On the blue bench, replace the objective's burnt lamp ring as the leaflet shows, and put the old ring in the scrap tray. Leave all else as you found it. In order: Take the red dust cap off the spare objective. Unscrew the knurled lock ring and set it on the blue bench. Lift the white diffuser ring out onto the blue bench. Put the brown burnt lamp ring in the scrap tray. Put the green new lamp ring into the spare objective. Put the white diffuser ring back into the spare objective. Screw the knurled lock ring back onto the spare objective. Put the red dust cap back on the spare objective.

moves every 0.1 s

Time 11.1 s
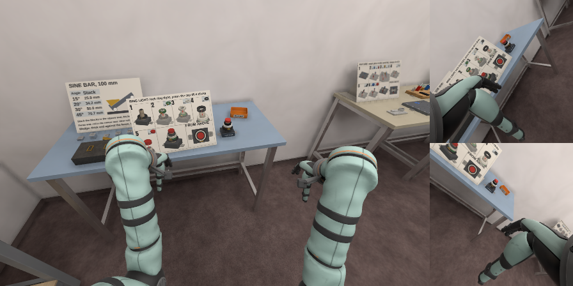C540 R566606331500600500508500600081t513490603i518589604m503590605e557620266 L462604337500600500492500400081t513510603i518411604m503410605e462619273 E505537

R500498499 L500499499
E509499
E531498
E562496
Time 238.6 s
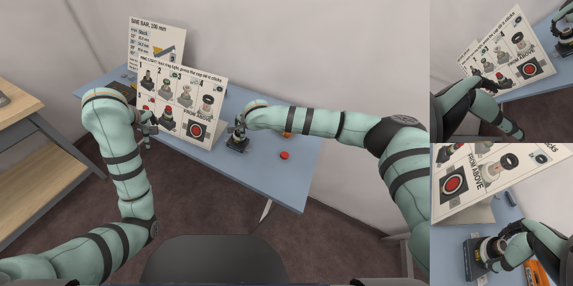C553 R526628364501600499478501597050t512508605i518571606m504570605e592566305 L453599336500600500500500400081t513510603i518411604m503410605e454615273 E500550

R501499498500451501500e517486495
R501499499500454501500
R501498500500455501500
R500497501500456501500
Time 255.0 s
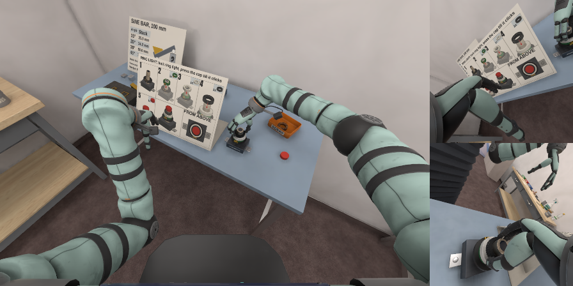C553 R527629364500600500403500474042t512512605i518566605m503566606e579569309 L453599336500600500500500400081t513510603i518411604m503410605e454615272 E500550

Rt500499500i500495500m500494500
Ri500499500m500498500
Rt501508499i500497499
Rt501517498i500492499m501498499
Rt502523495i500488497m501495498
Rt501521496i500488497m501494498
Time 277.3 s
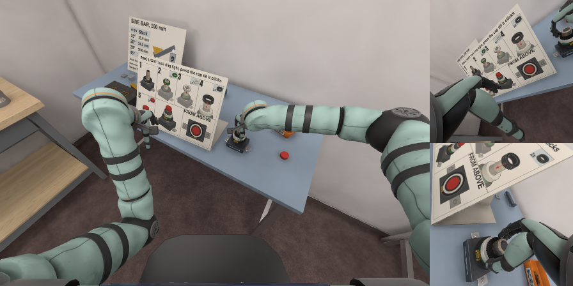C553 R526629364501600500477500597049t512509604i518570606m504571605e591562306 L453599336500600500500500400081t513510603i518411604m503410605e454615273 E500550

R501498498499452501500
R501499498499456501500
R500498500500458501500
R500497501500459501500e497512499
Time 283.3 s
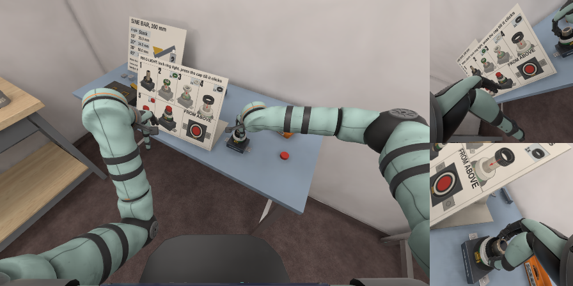C553 R527629365500600501496499600036t510514604i519563605m504563605e591563306 L453599336500600500500500400081t513510603i518411604m503410605e454615272 E500550

Rt508526494
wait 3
R500499498t508535487i498477493m500488496
R500499498500502500500t509537486i498476492
R500499499500503500500t509538485i498475492m500487496
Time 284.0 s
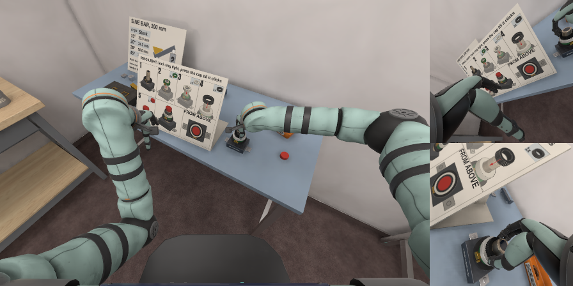C553 R527629365500600501496499600035t511515604i518563605m504563605e591563306 L453599336500600500500500400081t513510603i518411604m503410605e454615272 E500550

R500499499500503500500
R500499499500504500500
R500499499500504500500
R500499499500504500500
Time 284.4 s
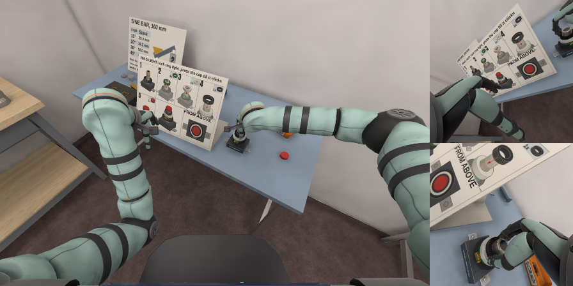C553 R527629365500600500500500600035t511515604i517563605m503563605e590564306 L453599336500600500500500400081t513510603i518411604m503410605e454615273 E500550

R500498499501504500500
R500498499501504500500
R499498499500505500500
R500498500500505500500
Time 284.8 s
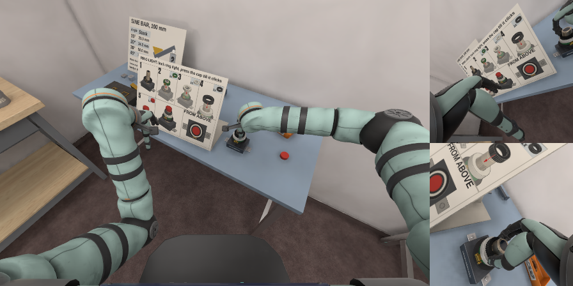C553 R526629365500600501506499600035t511515604i516563605m503563605e589564307 L453599336500600500500500400081t513510603i518411604m503410605e454615273 E500550

R500498500500504500500
hold
R500498499500502500500
R500498499500502500500
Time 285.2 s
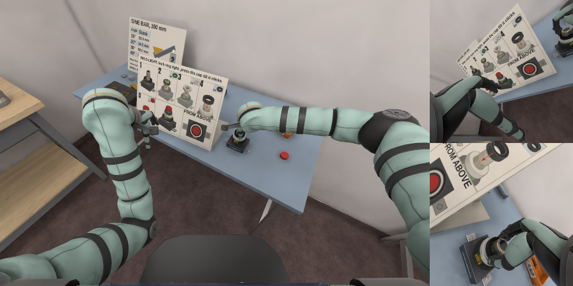C553 R527629365499600501509500600035t511515604i516563605m503563605e589564307 L453599336500600500500500400081t513510603i518411604m503410605e454615273 E500550

R500498499500502500500
hold
R500498499501502500500
R500498499501503500500
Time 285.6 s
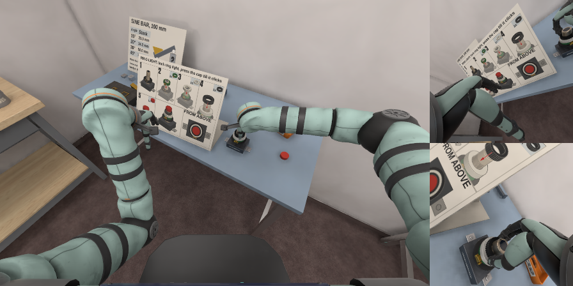C553 R527629365499600501511499599035t511515604i516563605m503563605e589564307 L453599336500600500500500400081t513510603i518411604m503410605e454615273 E500550

hold
R500498499500502499500
hold
R500498499500502500500
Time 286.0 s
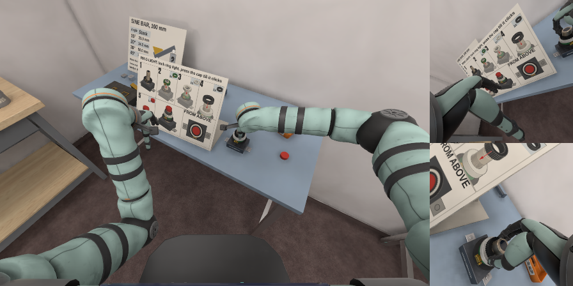C553 R527629365500600501512499599035t511515604i516563605m503563605e588564307 L453599336500600500500500400081t513510603i518411604m503410605e454615273 E500550

hold
R500498499500502500500
R500498499500503500500
hold
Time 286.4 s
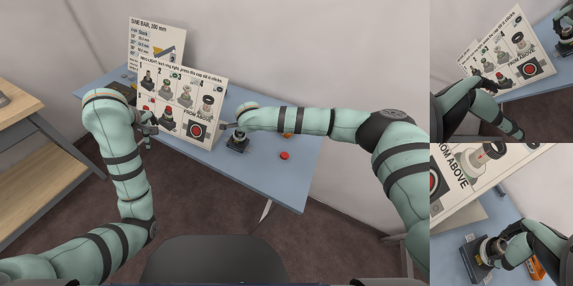C553 R527629365500600501514500599035t511515604i516563605m503563605e588564307 L453599336500600500500500400081t513510603i518411604m503410605e454615272 E500550

hold
R500498499500502500500t510537485
hold
R500498499500502500500
hold
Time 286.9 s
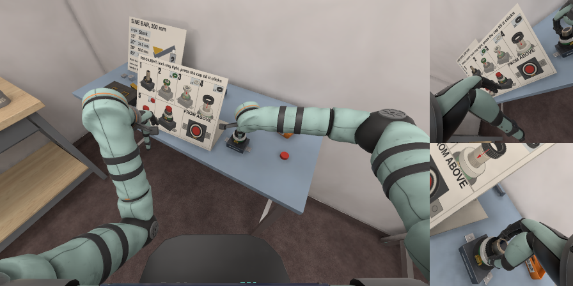C553 R527629365500600500515500599035t511515604i516563605m504563605e587564307 L453599336500600500500500400081t513510603i518411604m503410605e454615272 E500550

hold
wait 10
R500498499501502500500
R500498499501503500500
R500498499500504500500
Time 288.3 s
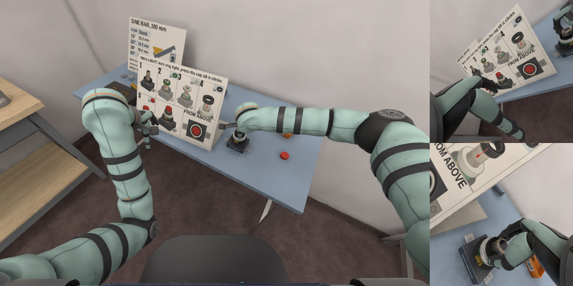C553 R527629365500600501518499598035t511515604i516563605m504563605e587565307 L453599336500600500500500400081t513510603i518411604m503410605e454615273 E500550

R500498499500505500500
R500498499500506500500
R500498499500506500500
R500498499500506500500
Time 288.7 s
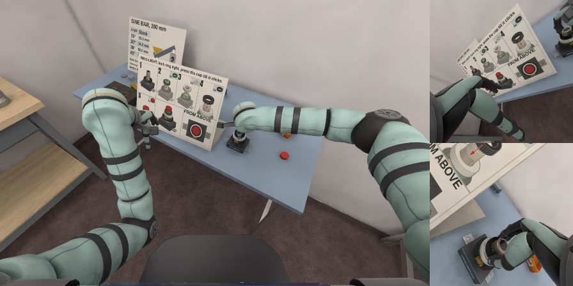C553 R527629365499600501525499597035t511515604i516563605m504563605e586565308 L453599336500600500500500400081t513510603i518411604m503410605e454615272 E500550

R500498499500506500500
R500498499500505500500t511537485
R500498499500505500500
R500498499500506500500
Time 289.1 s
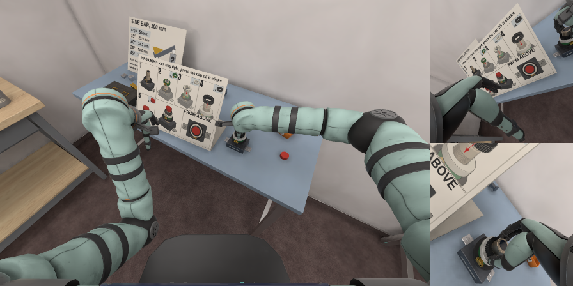C553 R527629365499600501531500595035t511515604i516563605m504563605e584565308 L453599336500600500500500400081t513510603i518411604m503410605e454615272 E500550

R499498499500506500500
R499499499500506500500
R500499499500506500500
R500498499500506499500
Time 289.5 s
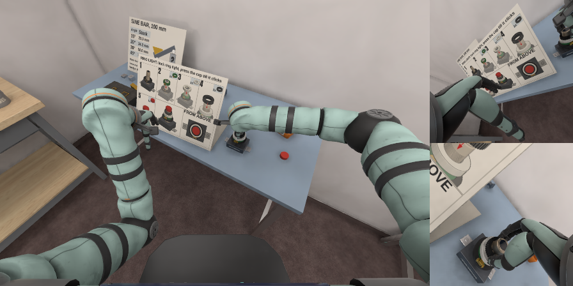C553 R527629365499600501538500593035t511515604i517563605m504563605e583566309 L453599336500600500500500400081t513510603i518411604m503410605e454615273 E500550

R499498499500505500500
R499499499500504500500
hold
R500498499500502500500
hold
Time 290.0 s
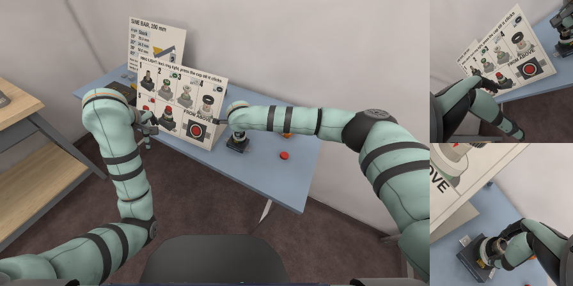C553 R527629365500600501541500591035t511515604i517563605m504563605e582566309 L453599336500600500500500400081t513510603i518411604m503410605e454615273 E500550

R499498499500503500500
hold
hold
R499498499500502500500
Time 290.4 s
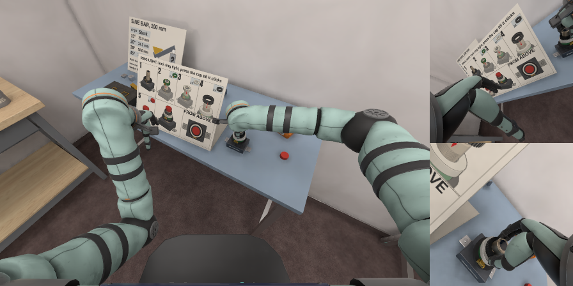C553 R527629365500600501542500591035t510515604i517563605m504563605e581566309 L453599336500600500500500400081t513510603i518411604m503410605e454615272 E500550

R500498499500503500500t513538484
R500498499500505500500
R500498499500506500500
R500498499500506500500
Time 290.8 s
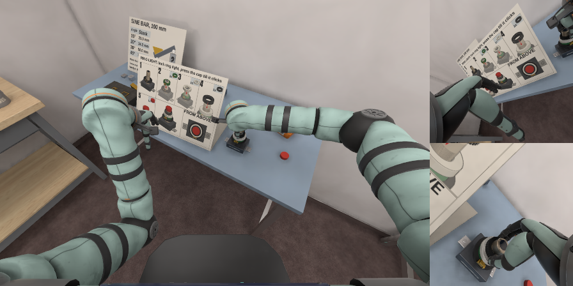C553 R527629365500600500547500588035t511515604i517563605m504563605e580566309 L453599336500600500500500400081t513510603i518411604m503410605e454615273 E500550

R499498499500506500500
R499499499500506500500
R499499499500506500500e494497502
R499498499500506500500
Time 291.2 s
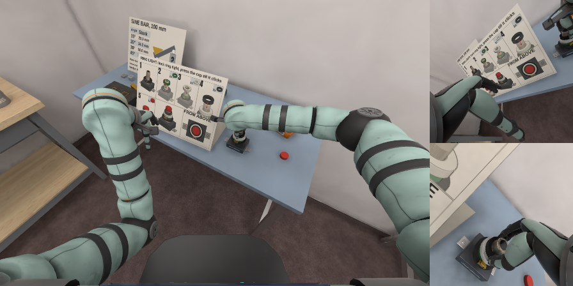C553 R527629365500600501553500585035t511515604i517563605m504563605e579566310 L453599336500600500500500400081t513510603i518411604m503410605e454615273 E500550

R500498499500506500500
R500498499500506500500
R499498499500506500500
R499498499500505500500
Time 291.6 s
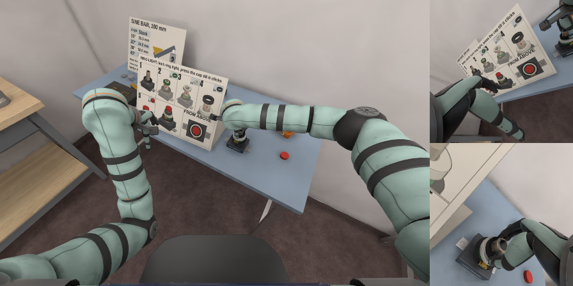C553 R527629365500600501558500581035t510515604i517563605m504563605e577565310 L453599336500600500500500400081t513510603i518411604m503410605e454615272 E500550

R500498499500504500500
R500498499500504500500
hold
R500499499500503500500t515538484m499487496
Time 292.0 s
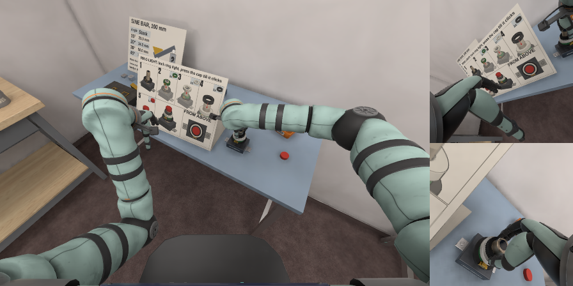C553 R527629365499600501560500580035t510515604i517563605m504563605e577565310 L453599336500600500500500400081t513510603i518411604m503410605e454615272 E500550

R500499499500504500500
hold
hold
hold
R499498499500503500500
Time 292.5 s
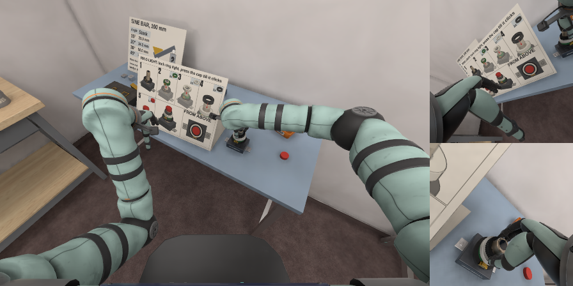C553 R527629365500600501561500579035t510515604i517563605m502562605e576566311 L453599336500600500500500400081t513510603i518411604m503410605e454615273 E500550

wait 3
Rt509521495i500487497m500494498
Rt500499500i500499500m500499500
Ri500501500m500501500
R500498499500502500500t501498500i499501500m500501500
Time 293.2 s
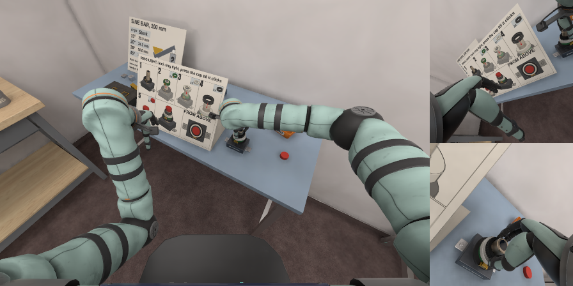C553 R527629365499600501563500578039t509513604i517565605m502564605e576566311 L453599336500600500500500400081t513510603i518411604m503410605e454615272 E500550

Rt501499500i499502500m500502500
Rt501498500i499502500m500503500
R500499499t502492500i500509500m501508500
Rt502491500i501510500m501510500
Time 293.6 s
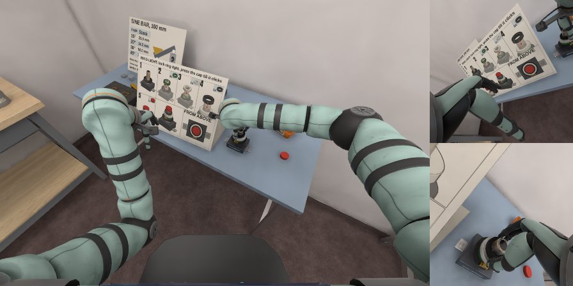C553 R527629365499600501564500577045t510510604i517568606m502567605e576566311 L453599336500600500500500400081t513510603i518411604m503410605e454615273 E500550

Rt502494500i501507500m501506500
Rt501499500i501501500m501502500
R500498499t501501500i500498500
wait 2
R500494499t500502500i500498500m500498500
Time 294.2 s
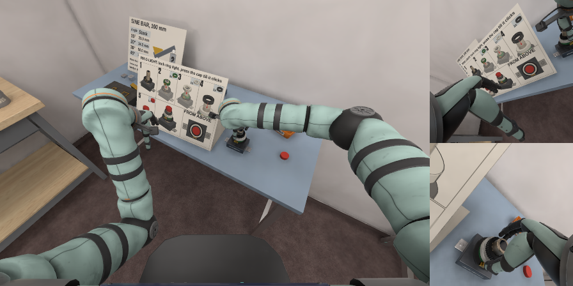C553 R527629365500600501564500577055t513505604i518573606m503573605e575566311 L453599336500600500500500400081t513510603i518411604m503410605e454615272 E500550

R500489498t500507500i500497500
R501481498t500501500i500499500m500499500
R502475499500499500500
R510474496500495500500
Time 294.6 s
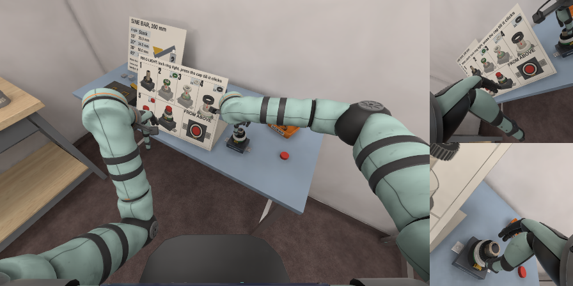C553 R527622365499600501563500578051t513508604i517571606m503572605e577562311 L453599336500600500500500400081t513510603i518411604m503410605e454615272 E500550

R518477492500490499500
R527486490500488499500
R533495489500487500500
R535500488499487500500
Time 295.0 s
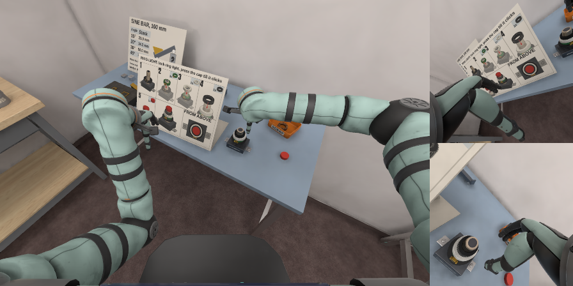C553 R538616361500600501549499587052t512507604i517572606m503572605e593558306 L453599336500600500500500400081t513510603i518411604m503410605e454615273 E500550

R535502487499487500500
R533505487500487500500
R532507488500487500500
R533510489500487500500
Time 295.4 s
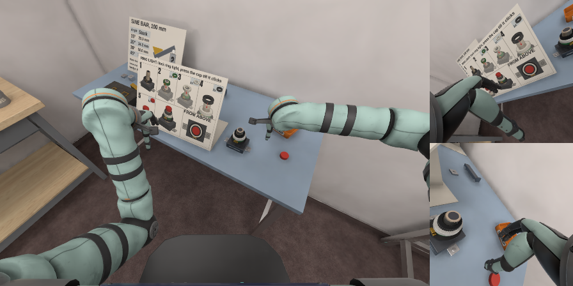C553 R553618356500600501530499595052t512507604i517572606m503572605e609558295 L453599336500600500500500400081t513510603i518411604m503410605e453615273 E500550

R533512489500487500500
R531515489499487500500
R528518490500487500500
R523523492500487500500e513501483
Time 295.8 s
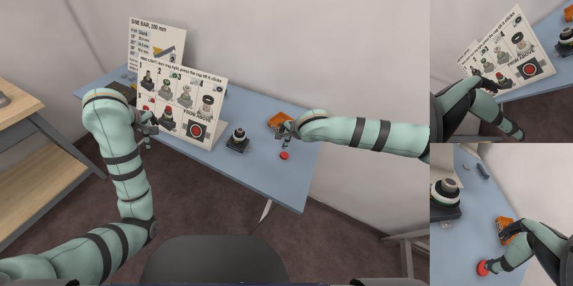C553 R567626352500600501510499600052t512507604i517572606m503572605e620557284 L453599336500600500500500400081t513510603i518411604m503410605e453615273 E500550

R517528493500488499500
R511528496500491500500
R507524497500495500500
R503517497500498500500
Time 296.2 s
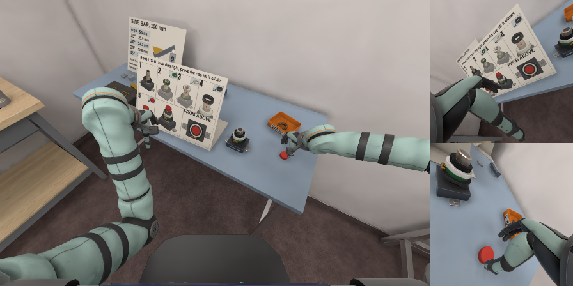C553 R573638350500600500495500600052t512507604i517572606m503572605e622561280 L453599336500600500500500400081t513510603i518411604m503410605e454615273 E500550

R500509498
R499503499
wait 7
Rt500501500m500499500
R499499499t501510500i500495500m500497500
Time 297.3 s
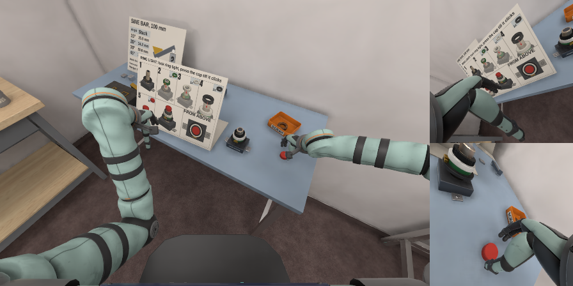C553 R574641350500600500495500600052t512507604i517572606m503572605e622563280 L453599336500600500500500400081t513510603i518411604m503410605e454615273 E500550

R499500499t500502500i500499500m500498500
R499501499t500507500i500496500m500497500
R499502499t500498500i500499500
R499503499t500499500
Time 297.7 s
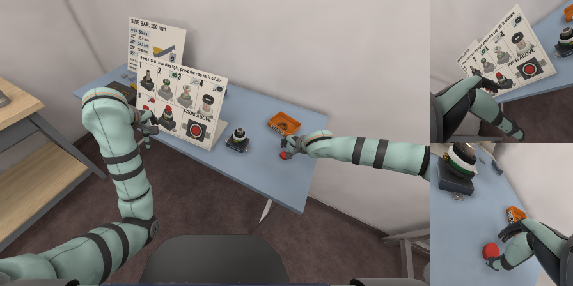C553 R574642350500600500495500600043t513513604i517568606m503569605e622563280 L453599336500600500500500400081t513510603i518411604m503410605e454615273 E500550

R499504498
R499504498
R499503499
R499503500
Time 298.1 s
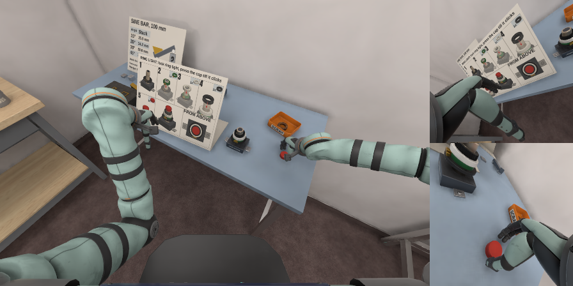C553 R574645349500600500495500600045t513511604i517568606m503568605e621565280 L453599336500600500500500400081t513510603i518411604m503410605e454615273 E500550

R499503499
R500502499
R500501499
R499500499
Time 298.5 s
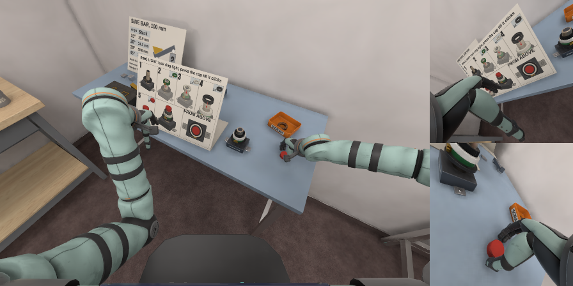C553 R574646350500600500495500600045t513511604i517568606m503568605e621566280 L453599336500600500500500400081t513510603i518411604m503410605e454615273 E500550

hold
R499499499
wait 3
Rt500505500i500495500m500495500
hold
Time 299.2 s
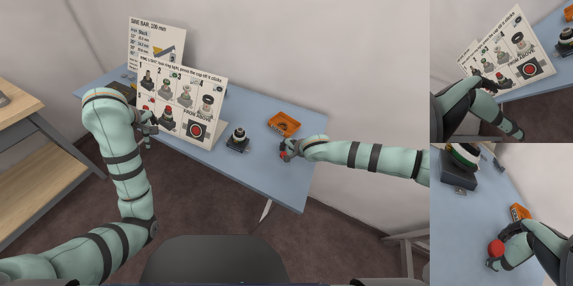C553 R574647350500600500495500600044t513511604i517568606m503568605e621567280 L453599336500600500500500400081t513510603i518411604m503410605e454615273 E500550

Ri500495500m500495500
Rt500504500i500494500m500495500
Rt500504500i500494500m500495500
Rt500504500i500494500m500495500
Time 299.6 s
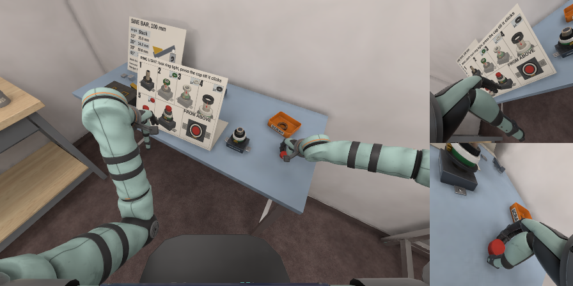C553 R574647350500600500495500600032t513516605i517560606m503561605e621567280 L453599336500600500500500400081t513510603i518411604m503410605e454615273 E500550

Rt500499500i500498500m500495500
Rt500507499i500494499m500498499
Rt502522494i500486496m500494498
Rt503536487i499478492m500491496
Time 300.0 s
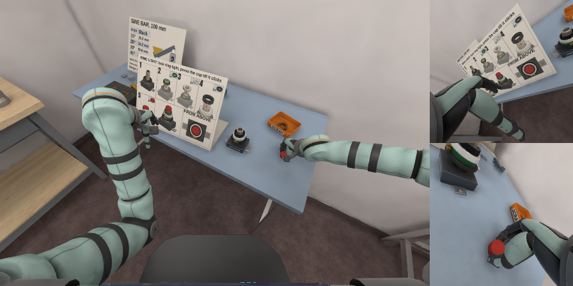C553 R574647350500600500495500600028t513518604i518558606m503559605e621567280 L453599336500600500500500400081t513510603i518411604m503410605e454615273 E500550

Rt504537484i499477490m500489495
Rt504536485i499475490m501486495
hold
hold
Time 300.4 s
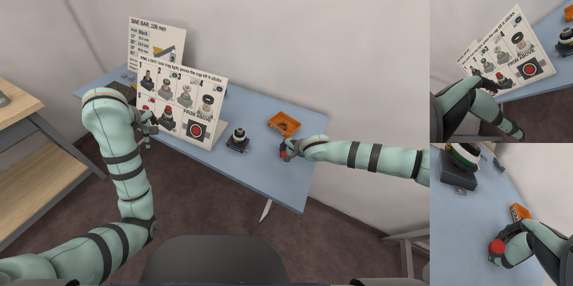C553 R574647350500600500495500600026t513519604i520557605m503558605e621567280 L453599336500600500500500400081t513510603i518411604m503410605e454615273 E500550

Rt504536484
R499496498
R499492498
R499485499500499500500
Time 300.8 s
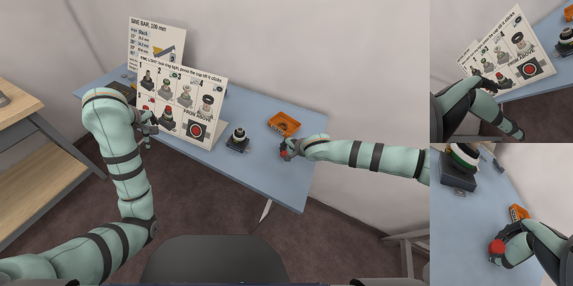C553 R574645349500600500495500600026t512519604i521556605m504559605e621566280 L453599336500600500500500400081t513510603i518411604m503410605e454615273 E500550

R498479499
R496473500500499500500
R494468501t507536484
R489466502500499500500e500480505
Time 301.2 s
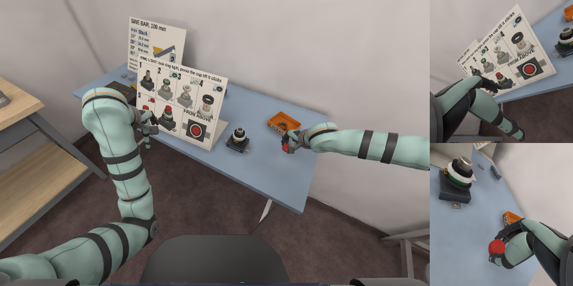C553 R572633350500600501494500600026t512519604i521556605m504559605e623559279 L453599336500600500500500400081t513510603i518411604m503410605e454615273 E500550

R484467503500498500500e496482509
R479471505
R475475507500499500500
R471480508500498500500
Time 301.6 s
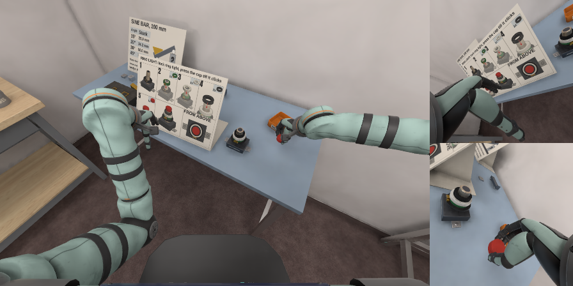C553 R562621353500600501491499600026t513519604i521556605m504558605e621554284 L453599336500600500500500400081t513510603i518411604m503410605e453615273 E500550

R468483508
R467486508500499500500
R468489509500499500500
R469492510500499500500
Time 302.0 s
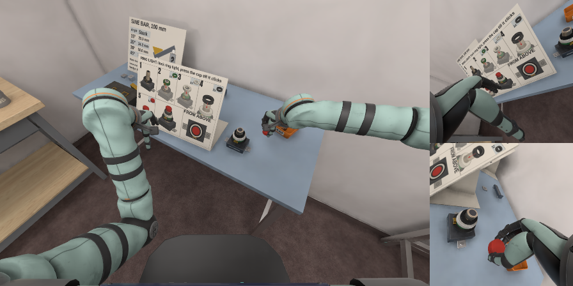C553 R548616357500600500489500599026t513519604i521556605m504558605e613554293 L453599336500600500500500400081t513510603i518411604m503410605e453615273 E500550

R468494511501498500500
R467497510t506536484i496475490
R467500509500499500500
R469502509500499500500e474504517
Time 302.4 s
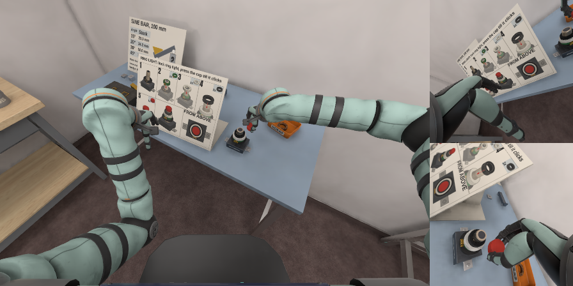C553 R536616362500600500488500599026t515519604i519557606m503558605e602557301 L453599336500600500500500400081t513510603i518411604m503410605e454615273 E500550

R473503508501499500500
R480504505501499500500
R488504502
R494503500t500536484
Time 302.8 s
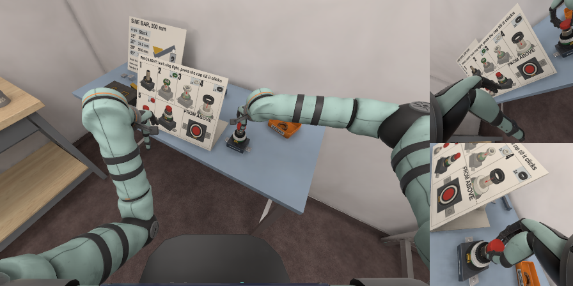C553 R527619364500600500486500599025t518519604i518557606m503557605e594558305 L453599336500600500500500400081t513510603i518411604m503410605e454615273 E500550

hold
hold
hold
Rt499536484
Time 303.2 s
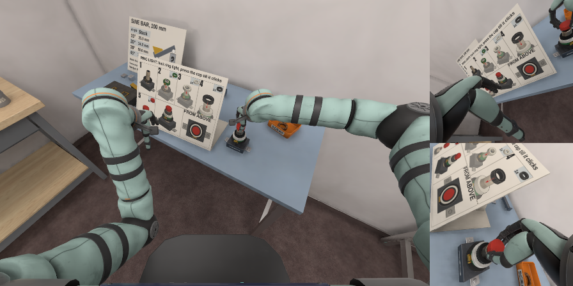C553 R526619365500600501486499599025t518519604i518557606m503557605e594559306 L453599336500600500500500400081t513510603i518411604m503410605e454615273 E500550

R500499499
R499500499500499500500
R499501500
R499501500t499536484
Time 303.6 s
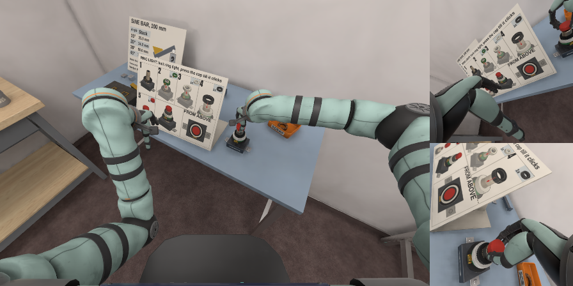C553 R526620365500600500486500599026t516519604i518557606m503558605e594559306 L453599336500600500500500400081t513510603i518411604m503410605e454615273 E500550

R499502499
R499502499
R500502499
R500502499
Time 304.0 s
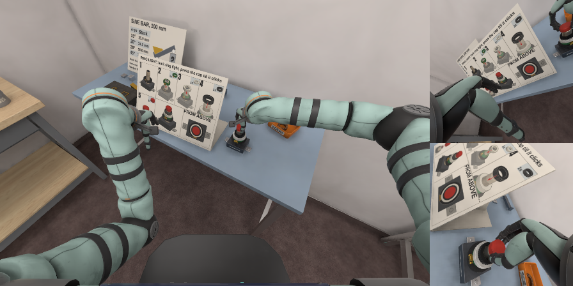C553 R526621365500600500485500599026t511520604i518557606m503559606e593560306 L453599336500600500500500400081t513510603i518411604m503410605e454615273 E500550

R500501498
R500501498i498475490m501485494
R500501499
R500502499
